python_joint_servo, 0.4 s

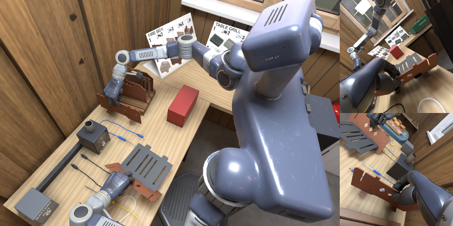R joints 41 76 -93 60 114 -63 -69, 573 -182 986, 0 0 -100, 21 98 0, 0, tips 15 41 124, 24 53 126, 6 54 125, -10 40 59, -21 40 54. L joints 65 43 -78 76 105 -98 -98, 376 170 954, -13 -43 -89, 28 85 -45, 0, tips 15 -42 123, 24 -54 125, 6 -55 125, -10 -43 56, -22 -41 51. Torso joints 690. Base. Camera 210 400 1793, 9 -60 -80, -97 -25 8
right.servo_j([0.710, 1.332, -1.623, 1.041, 1.991, -1.102, -1.200])
right.gripper.move(0.000)
right.move_thumb(0.015, 0.041, 0.124)
right.move_index(0.024, 0.053, 0.126)
right.move_middle(0.006, 0.054, 0.125)
right.move_ring(-0.010, 0.040, 0.059)
right.move_little(-0.021, 0.040, 0.054)
left.servo_j([1.134, 0.749, -1.368, 1.322, 1.830, -1.713, -1.713])
left.gripper.move(0.000)
left.move_thumb(0.015, -0.042, 0.123)
left.move_index(0.024, -0.054, 0.125)
left.move_middle(0.006, -0.055, 0.125)
left.move_ring(-0.010, -0.043, 0.056)
left.move_little(-0.022, -0.041, 0.051)
torso.move(0.690)
base.move(0.000, 0.000, 0.000)

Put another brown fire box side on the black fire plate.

right.servo_j([0.744, 1.335, -1.633, 1.118, 1.971, -1.080, -1.150])
right.move_thumb(0.018, 0.062, 0.114)
right.move_index(0.021, 0.041, 0.121)
right.move_middle(0.005, 0.044, 0.119)
right.move_ring(-0.010, 0.041, 0.057)
right.move_little(-0.021, 0.041, 0.052)
left.servo_j([1.136, 0.751, -1.367, 1.319, 1.830, -1.716, -1.717])
left.move_thumb(0.018, -0.062, 0.114)
left.move_index(0.021, -0.044, 0.120)
left.move_middle(0.005, -0.045, 0.120)
left.move_ring(-0.010, -0.044, 0.055)
left.move_little(-0.021, -0.041, 0.051)
